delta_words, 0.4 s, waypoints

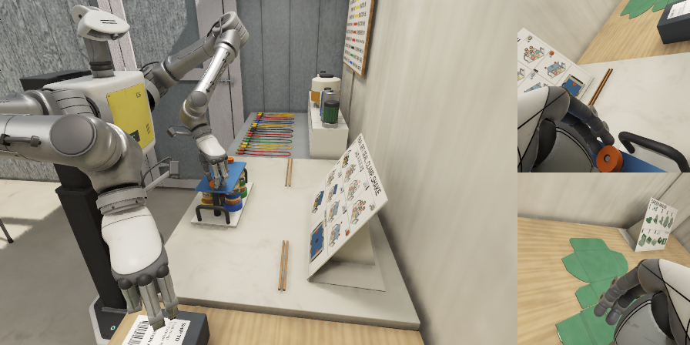R -159 364 290, 0 100 0, 45 0 -89, 40, tips 14 23 134, 26 79 135, 7 78 135, -11 44 71. L -158 439 799, 0 100 0, -68 0 73, 34, tips 14 -26 134, 26 -76 136, 7 -75 135, -11 -44 71. Base. Camera 583, -1 46 89, 100 2 0

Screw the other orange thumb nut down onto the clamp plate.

R left 2 near 2 tipaway 0 open 1t500500500i500500500r500500499 L left 2 near 2 ccw 50 tipright 1 open 1t500500500i500500500m500500500r500500499 B500500500
